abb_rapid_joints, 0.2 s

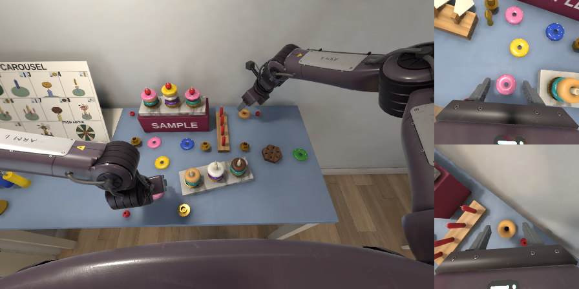R joints 95 23 -124 60 -37 19 -83, 698 -145 70, 31 28 -91, 67 -74 0, 68. L joints 96 48 -126 137 -67 -45 8, 356 199 53, 41 9 -91, 22 -98 1, 70. Torso joints 746. Base. Head -2 56. Camera 127 -2 625, 55 -2 -83, -4 -100 0
T_ROB_R: MoveAbsJ [94.7,22.7,-124.4,59.5,-36.6,18.5,-83.2], vmax, fine, tool0;
T_ROB_R: g_MoveTo 68.0;
T_ROB_L: MoveAbsJ [96.0,47.9,-126.2,137.1,-67.4,-44.8,7.6], vmax, fine, tool0;
T_ROB_L: g_MoveTo 70.0;
Set_torso [746.2];
Set_base [0.0,0.0,0.0];
Set_head [-2.1,56.1];

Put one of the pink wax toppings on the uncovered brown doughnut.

T_ROB_R: MoveAbsJ [94.3,22.2,-125.5,59.0,-35.3,18.8,-82.7], vmax, fine, tool0;
T_ROB_L: MoveAbsJ [92.9,47.7,-125.5,135.0,-66.5,-46.2,5.6], vmax, fine, tool0;
Set_torso [754.1];
Set_base [0.0,0.1,0.0];
